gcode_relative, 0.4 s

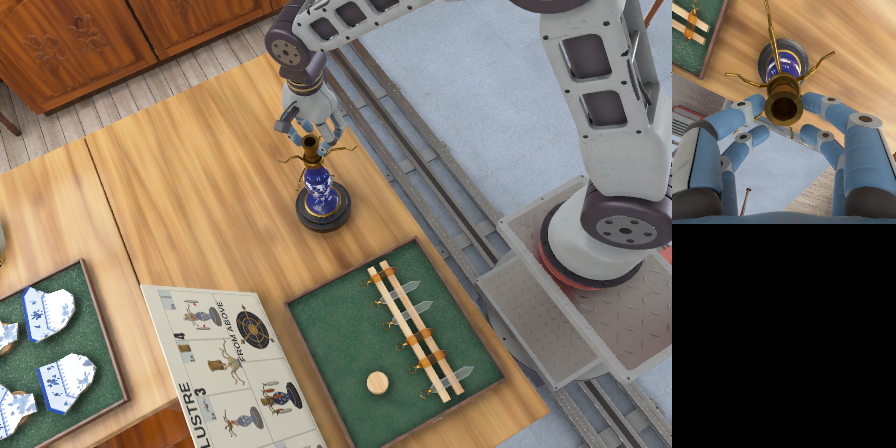R 568 -418 256, 2 0 -100, 52 -85 1, 33, tips 18 -24 146, 18 24 146, -18 25 147, -18 -24 146. Base. Camera 755 135 1037, -15 -42 -89, -87 48 -8

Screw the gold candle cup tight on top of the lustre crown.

G91 G1 X13.9 Y-7.0 Z0.7 A-0.1 B0.4 C51.3 S33.0
